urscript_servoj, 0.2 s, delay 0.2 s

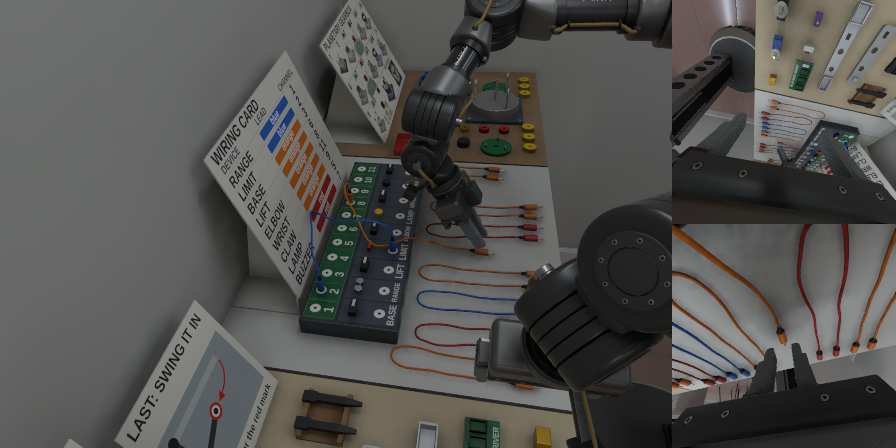R joints 93 4 -119 81 -67 38 -10, 436 -66 45, -52 4 -85, -7 -100 0, 22. L joints 140 76 -126 123 -75 33 51, 380 392 244, 0 -42 -91, 100 0 0, 100. Torso joints 711. Base. Camera 469 762 739, 23 -75 -63, -97 -23 -8
servoj([1.6255, 0.0665, -2.0684, 1.4138, -1.1739, 0.6712, -0.1664]) # right
rq_move(203) # right
servoj([2.4458, 1.3232, -2.2011, 2.1413, -1.3122, 0.5840, 0.8920]) # left
rq_move(23) # left
set_torso([0.711])
set_base([0.000, 0.000, 0.0000])

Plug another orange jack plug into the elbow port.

servoj([1.5656, -0.0029, -2.1589, 1.2295, -1.1870, 0.8240, -0.2931]) # right
rq_move(204) # right
